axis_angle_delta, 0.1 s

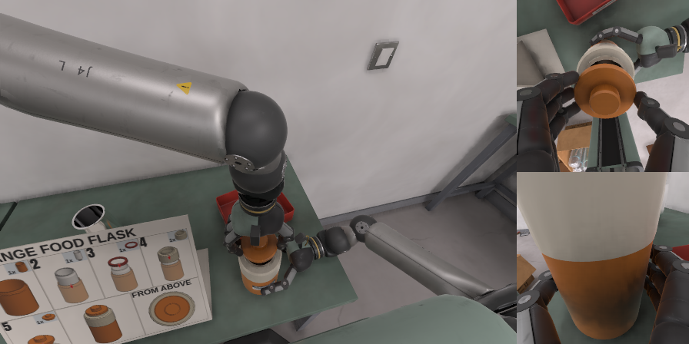R 330 -75 63, -5 100 -8, 100 5 0, 94, tips 0 -59 145, 23 52 147, 0 53 147, -23 53 147. L 327 -69 226, 0 0 -100, -33 -94 0, 74, tips 0 49 145, 23 -37 146, 0 -43 147, -23 -36 147. Base. Camera 131 -22 658, 66 -17 -73, -25 -97 0

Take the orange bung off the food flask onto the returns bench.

right position: 0.0 0.0 0.1; gripper: 7.9; thumb: 0.0 3.3 -0.1; index: 0.0 -1.8 0.0; middle: 0.0 -1.9 0.0; ring: 0.0 -1.9 0.0
left position: 1.2 0.3 0.4; gripper: 5.9; thumb: 0.0 -2.1 -0.2; index: 0.0 1.1 -0.1; middle: 0.0 1.7 -0.2; ring: 0.0 0.9 -0.1
base: 0.0 0.0 0.0
